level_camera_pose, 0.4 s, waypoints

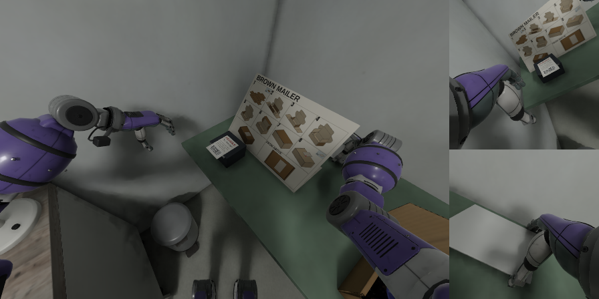R 529 535 420, -14 98 18, 78 0 63, 96, tips 16 -19 119, 21 111 122, 4 110 122, -12 110 120. L -217 374 351, 12 99 12, -70 17 -70, 73, tips 15 -3 124, 21 -91 125, 4 -91 125, -12 -91 122. Base. Head 0 51. Camera 1371, 0 77 63, 100 0 0
R632634355486598518578500563096t500500500i500500500m500500500r500500500 L446594338512599512430517430073t500500500i500500500m500500500r500500500 B500500500 E500500

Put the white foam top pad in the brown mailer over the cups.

R632632355486598517578500563096t498505501i500492503m500498501r500498501
